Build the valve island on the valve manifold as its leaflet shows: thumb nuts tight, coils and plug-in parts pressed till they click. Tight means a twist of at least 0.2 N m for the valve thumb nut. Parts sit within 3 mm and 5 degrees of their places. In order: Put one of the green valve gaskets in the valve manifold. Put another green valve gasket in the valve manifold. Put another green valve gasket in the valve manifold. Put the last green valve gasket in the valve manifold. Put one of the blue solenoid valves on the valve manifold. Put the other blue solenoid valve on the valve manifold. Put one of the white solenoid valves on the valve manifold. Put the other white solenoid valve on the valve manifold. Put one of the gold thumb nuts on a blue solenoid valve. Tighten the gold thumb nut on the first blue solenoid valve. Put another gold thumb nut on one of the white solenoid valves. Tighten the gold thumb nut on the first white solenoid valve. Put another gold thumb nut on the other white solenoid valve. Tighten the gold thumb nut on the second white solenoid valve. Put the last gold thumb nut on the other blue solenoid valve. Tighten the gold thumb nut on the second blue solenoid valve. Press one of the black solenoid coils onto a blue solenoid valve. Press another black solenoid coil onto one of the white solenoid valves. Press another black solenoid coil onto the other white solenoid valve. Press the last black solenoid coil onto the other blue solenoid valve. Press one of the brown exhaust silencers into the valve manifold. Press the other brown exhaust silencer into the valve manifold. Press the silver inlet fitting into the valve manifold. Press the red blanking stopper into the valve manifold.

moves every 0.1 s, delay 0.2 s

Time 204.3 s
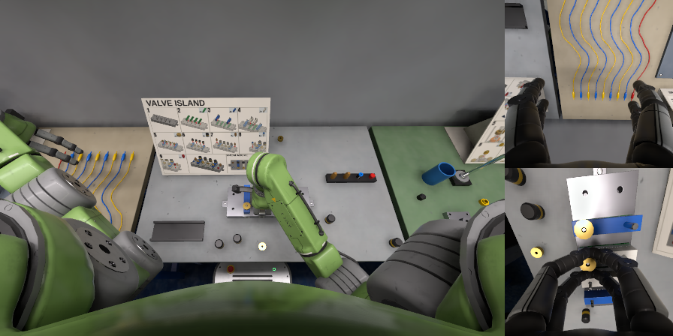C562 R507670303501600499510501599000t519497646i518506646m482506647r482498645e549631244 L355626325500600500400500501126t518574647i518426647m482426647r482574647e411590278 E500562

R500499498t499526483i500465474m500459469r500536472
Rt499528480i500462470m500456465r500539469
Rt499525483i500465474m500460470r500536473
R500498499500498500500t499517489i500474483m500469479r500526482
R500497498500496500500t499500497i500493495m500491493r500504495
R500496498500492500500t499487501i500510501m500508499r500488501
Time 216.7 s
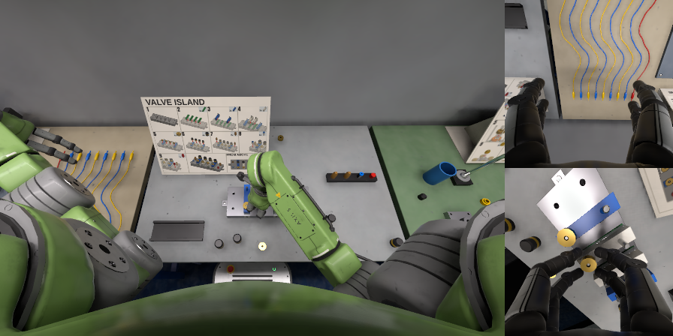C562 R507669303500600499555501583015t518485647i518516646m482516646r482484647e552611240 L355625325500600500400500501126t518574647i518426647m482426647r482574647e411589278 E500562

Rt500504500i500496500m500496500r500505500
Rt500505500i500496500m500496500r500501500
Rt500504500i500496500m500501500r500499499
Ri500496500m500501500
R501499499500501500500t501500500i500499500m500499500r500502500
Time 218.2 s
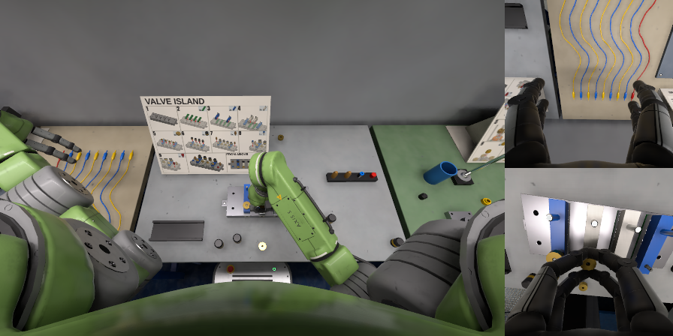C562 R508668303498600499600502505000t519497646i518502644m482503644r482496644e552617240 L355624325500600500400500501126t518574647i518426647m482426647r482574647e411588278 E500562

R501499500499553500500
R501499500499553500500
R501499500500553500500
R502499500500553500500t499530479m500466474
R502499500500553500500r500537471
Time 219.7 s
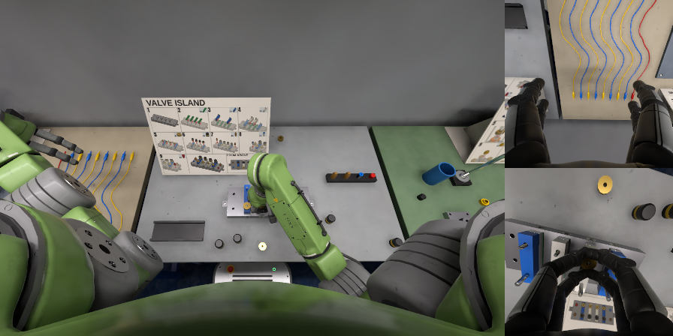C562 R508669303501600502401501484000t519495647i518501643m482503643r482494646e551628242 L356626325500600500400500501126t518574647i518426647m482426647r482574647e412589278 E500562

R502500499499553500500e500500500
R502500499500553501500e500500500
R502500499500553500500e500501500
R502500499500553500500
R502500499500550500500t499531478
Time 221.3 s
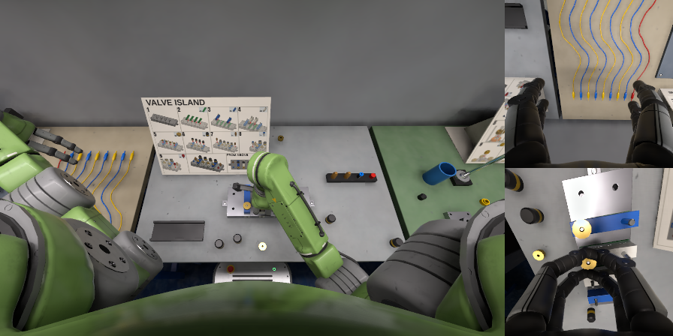C562 R508669303501600499513501599000t519495646i518500643m482503643r482493646e550632243 L356625325500600500400500501126t518574647i518426647m482426647r482574647e412589278 E500562

R502499498500459500500t500490502i500515504
R501499499500448501500t500497501i500507502
R500500499500446500500i500501500
R500500499500446500500t500501500
R501499499500445500500i500498500
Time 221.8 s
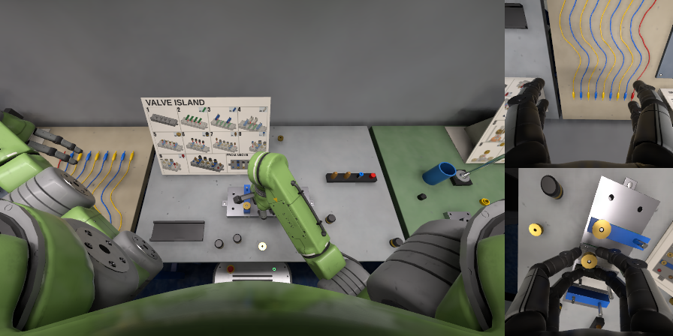C562 R508668303501600500456501590020t519482647i518518647m482516646r482484646e550629243 L355625325500600500400500501126t518574647i518426647m482426647r482574647e411589278 E500562

R501499499500445500500
R501500499500446500500
R501500499500446501500
R501499499501445501500
R501499499501445500500
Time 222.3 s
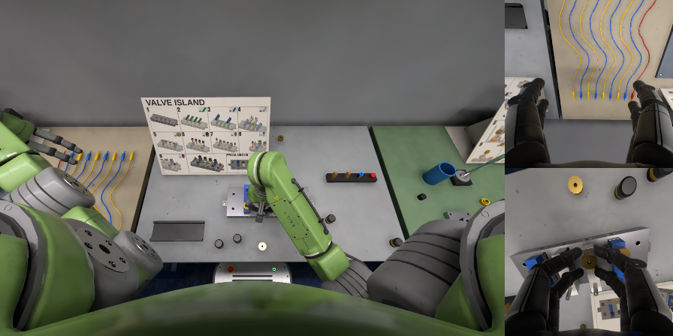C562 R508668303501600500400501507018t519483647i518517647m482516646r482484647e551624242 L355625325500600500400500501126t518574647i518426647m482426647r482574647e411589278 E500562

R501500499500446500500
R501500499500446500500
R501499499501445500500e501497499
R501499499501445500500
R501500499500445500500e500499500
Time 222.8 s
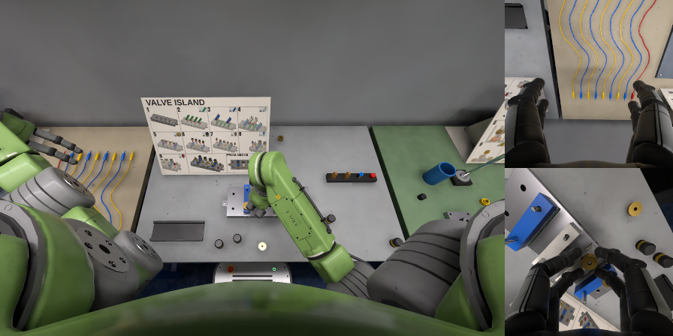C562 R508668303500600501443501418018t519483647i518517647m482516646r482484647e552619241 L355625325500600500400500501126t518574647i518426647m482426647r482574647e411589278 E500562

R501500499500446500500e499500501
R501500499500446500500e500501500
R501499499500445501500e500501500
R501499499500445501500e500501500
R501500499501445500500e500499500
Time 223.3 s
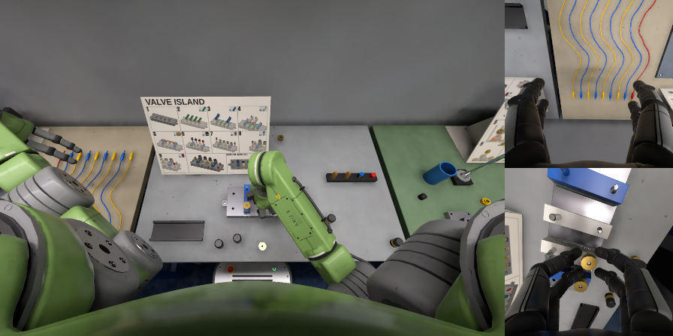C562 R508668303499600500542501409018t519483647i518517647m482516646r482484647e552618241 L355624325500600500400500501126t518574647i518426647m482426647r482574647e411588278 E500562

R501500499501445500500e500500500
R501500499500445500500e500501500
R501499499500446500500e500500500
R501500499500446500500e500500500
R501501499500445500500
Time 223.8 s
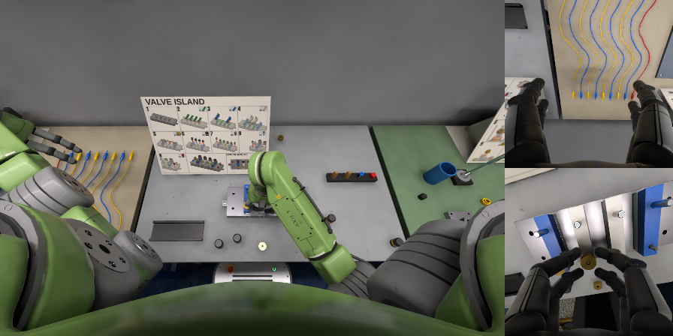C562 R508668303499600499600501491018t519483647i518517647m482516646r482484647e552618241 L355624325500600500400500501126t518574647i518426647m482426647r482574647e411588278 E500562

R501502499500449500500e500501499 Le500499500
R501501499500457501500
R501501499500470501500
R501500499500486500500
hold
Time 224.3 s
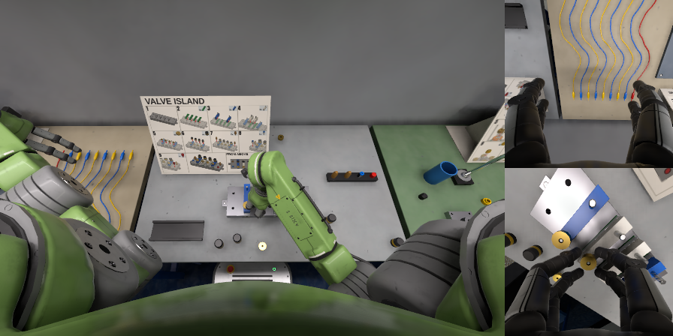C562 R508668303500600498565501576018t519483647i518517647m482516646r482484647e552617241 L355624325500600500400500501126t518574647i518426647m482426647r482574647e411587278 E500562

hold
Rt500503500i500497500m500498500r500503500
Rt500506500i500495500m500496500r500505500
Ri500494500r500505500
Rt500506500i500494500m500496500r500505500
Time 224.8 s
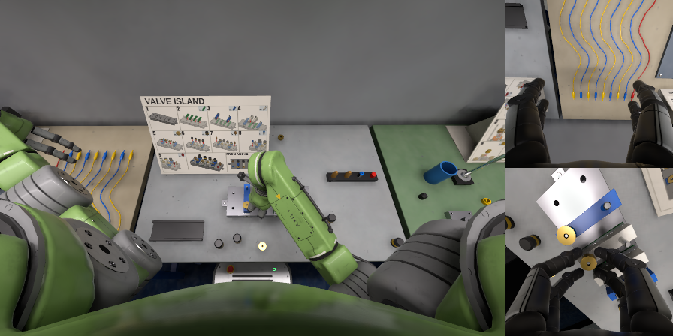C562 R508668303500600498555501584015t519485647i518515647m482515646r482485647e552616240 L355624325500600500400500501126t518574647i518426647m482426647r482574647e411587278 E500562

Rt500505500i500494500m500496501r500505500
Rt500503500i500494500m500496501r500505500
Rt500500499i500499499m500495500r500505500
R501500499501503500500m500494499r500504500
R501500499501507500500t500513494i500481491m500483492r500516492
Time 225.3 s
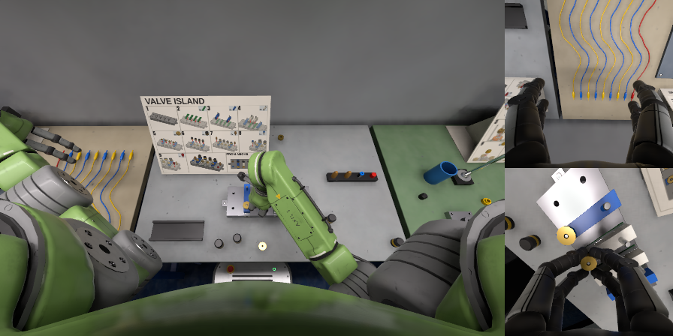C562 R508668303500600498555501583001t519491647i518508648m482510647r482492647e552616240 L355624325500600500400500501126t518574647i518426647m482426647r482574647e411587278 E500562

R501499500500517501500t500523489i500469482m500472483r500528482
R501499500500529501500t500519490i500472484m500474484r500526483
R501499499500541500500t500521488i500470481m500471481r500529480
R501499500500549500500t500524486i500467477m500470479r500531478
R500499500500552500500t499526483i500463473m500466475r500535474
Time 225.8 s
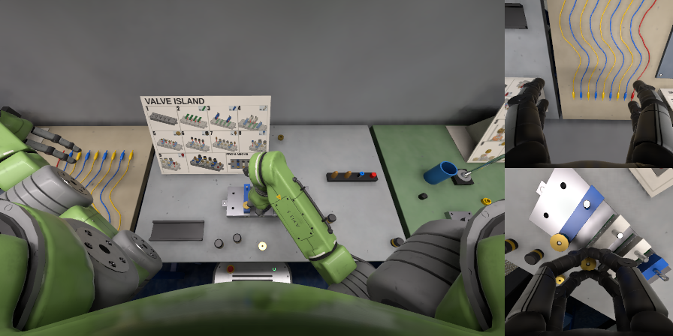C562 R508668303499600499580501560000t519494646i518504646m482504645r482497645e552618240 L355624325500600500400500501126t518574647i518426647m482426647r482574647e411587278 E500562

R500499500500553500500t499529481i500460469m500464471r500537470
R500499500500553500500
R501499500500553500500t500528481
R501499500500553500500
R500499501500553500500r500536471
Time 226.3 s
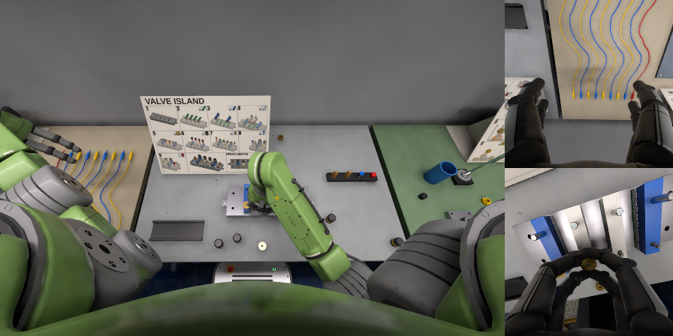C562 R508668303498600500594501466000t519495645i518504645m482504645r482497645e551623242 L355624325500600500400500501126t518574647i518426647m482426647r482574647e411587279 E500562

R501499501500553500500e498504502
R501499500500553500500
R501499500500553500500e500500501
R501499500500553500500e500497500
R501499500500553500500e500498500
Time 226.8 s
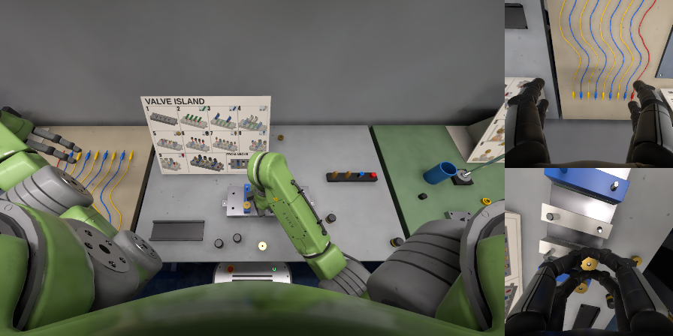C562 R508668303499600501521501402000t519495645i518504645m482505645r482498644e550628243 L355624325500600500400500501126t518574647i518426647m482426647r482574647e411587279 E500562

R501499500500553500500e500500501
R501499500500553500500e500500500
R501499500500554500500
R501499500500554500500m500461470e500502501
R501499500500553501500e500498500 Le499504501
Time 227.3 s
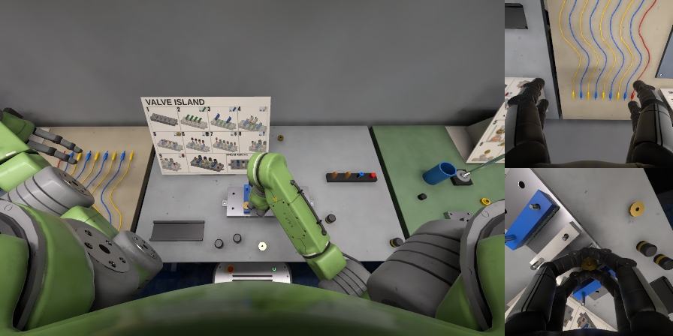C562 R508669303500600501429501430000t519495645i518504645m482506645r482497645e550628243 L355625325500600500400500501126t518574647i518426647m482426647r482574647e411588278 E500562

R501499500500553500500e500498500
R501499500500553500500e499500501
R501499500500553500500e500501500
R501499500500553500500e500500500
R501499500500553500500e500499500
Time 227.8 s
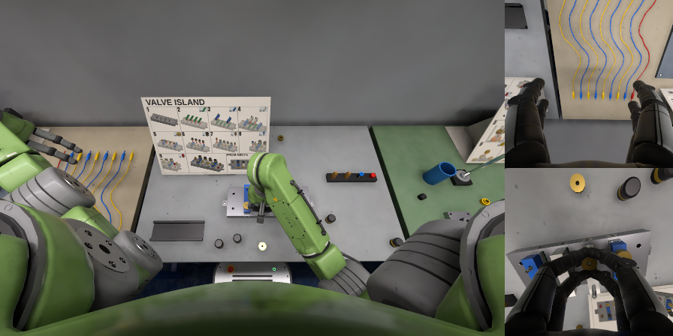C562 R508669303501600501403501523000t519495645i518504645m482506645r482497645e550628243 L355625325500600500400500501126t518574647i518426647m482426647r482574647e411589279 E500562

R501499500501553501500e500500500
R501499500501554501500e500501500
R502499499500553500500
R502499499500546500500t499524484i500465474m500464474r500533475
R501499500500537500500t499527482i500462470m500462471r500534473
